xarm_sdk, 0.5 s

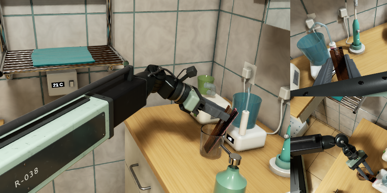R 824 -248 150, 44 -77 -46, -86 -50 0, 31. Camera -60 -388 584, 83 39 -41, 43 -90 3
arm.set_servo_cartesian([824.1, -247.5, 150.1, 179.5, -62.4, -59.4])
arm.set_gripper_position(239)

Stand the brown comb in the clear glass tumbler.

arm.set_servo_cartesian([822.3, -244.5, 152.6, 179.6, -63.0, -59.6])
arm.set_gripper_position(432)
